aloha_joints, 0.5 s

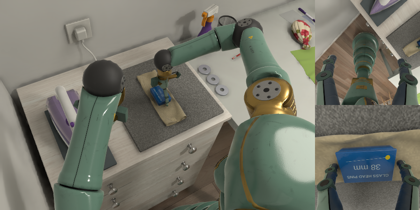R joints 64 80 -86 104 78 -66 -107, 321 -355 830, 0 0 -100, -68 73 0, 83, tips 0 -48 97, 0 47 97. L joints 99 14 -67 96 -82 114 -5, 358 -17 1108, 0 0 -100, 0 -100 0, 83, tips 0 50 96, 0 -49 97. Torso joints 379. Camera 216 251 1642, 10 -56 -82, -96 -27 6
[1.732, 0.243, -1.167, 1.674, -1.435, 1.982, -0.094, 1.00, 0.000, 0.050, 0.096, 0.000, -0.049, 0.097, 1.119, 1.399, -1.501, 1.815, 1.365, -1.160, -1.863, 1.00, 0.000, -0.048, 0.097, 0.000, 0.047, 0.097, 0.379]

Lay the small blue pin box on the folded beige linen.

[1.732, 0.243, -1.167, 1.675, -1.435, 1.982, -0.094, 1.00, 0.000, 0.050, 0.096, 0.000, -0.049, 0.097, 1.224, 1.521, -1.387, 2.051, 1.442, -1.369, -1.768, 1.00, 0.000, -0.049, 0.097, 0.000, 0.047, 0.097, 0.379]
